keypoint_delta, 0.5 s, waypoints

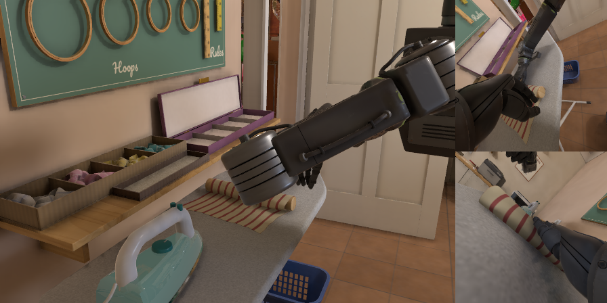R 85 500 1078, -31 84 -44, -48 -54 -69, 24, tips 47 88 60, 22 120 81, 4 129 86, -14 121 82, -33 104 70. L 199 369 905, -1 100 2, 26 3 -97, 7, tips 13 -29 104, 17 -50 105, 3 -49 105, -11 -49 102, -23 -52 92. Base. Camera 1366, 0 30 95, 100 0 0

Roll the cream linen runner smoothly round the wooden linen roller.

R480501471503502504499498497t499499504i500501500m500500500r500500500l500498502 L500501500498500506500500497t499500500i500500500m500500499r500499500l500500500 B500500500
